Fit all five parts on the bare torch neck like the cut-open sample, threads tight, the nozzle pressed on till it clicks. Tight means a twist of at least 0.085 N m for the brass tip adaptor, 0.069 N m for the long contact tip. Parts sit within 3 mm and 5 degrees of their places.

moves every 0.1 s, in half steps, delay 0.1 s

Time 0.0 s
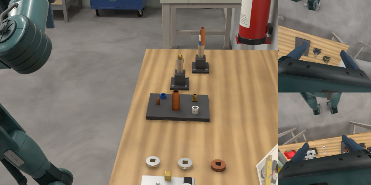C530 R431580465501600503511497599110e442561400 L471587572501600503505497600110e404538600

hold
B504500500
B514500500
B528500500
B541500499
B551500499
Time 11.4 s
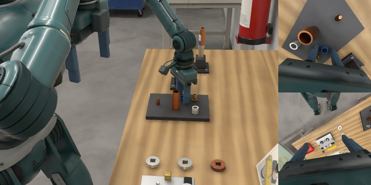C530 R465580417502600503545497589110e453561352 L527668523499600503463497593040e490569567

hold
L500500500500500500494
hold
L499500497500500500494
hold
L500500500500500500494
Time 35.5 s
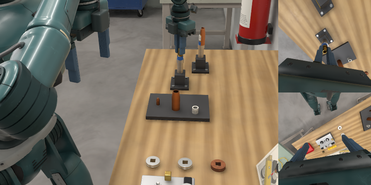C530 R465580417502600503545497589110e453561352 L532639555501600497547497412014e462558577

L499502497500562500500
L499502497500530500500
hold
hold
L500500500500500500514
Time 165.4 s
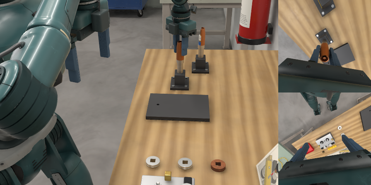C530 R465580417502600503545497589110e453561352 L532639556502600497563497422039e462561578

L500500500
hold
hold
L500494500500500500504
L500486500
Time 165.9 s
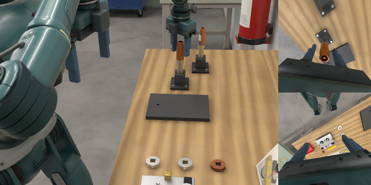C530 R465580417502600503545497589110e453561352 L532639556501600497563497422058e462561578

L500470500500500500505
L500454500
L500440500500500500504
L497428501
L491420500499500502504
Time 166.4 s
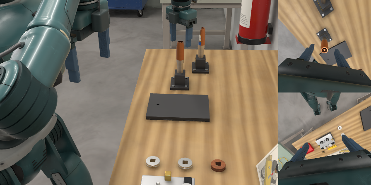C530 R465580417502600503545497589110e453561352 L532625556502600497563497422067e459558578

L482418496
L468424489500500500504
L446436483
L432450481500500500504
L428462479
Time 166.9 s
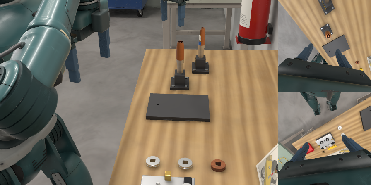C530 R465580417502600503545497589110e453561352 L521606553502600498563497422079e447552577

L432472479
L441478481
L454482485
L469488490
L482494496
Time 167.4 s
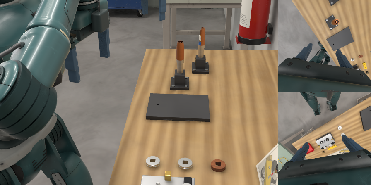C530 R465580417502600503545497589110e453561352 L507600548502600498563497422079e434549576

hold
L498500499
hold
hold
hold
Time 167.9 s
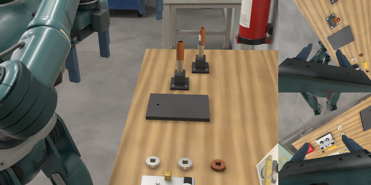C530 R465580417502600503545497589110e453561352 L506600548501600497563497422079e433549575

hold
hold
hold
hold
hold
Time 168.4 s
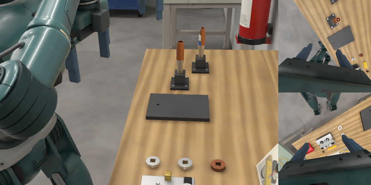C530 R465580417502600503545497589110e453561352 L506600548501600497563497422079e433549575

done
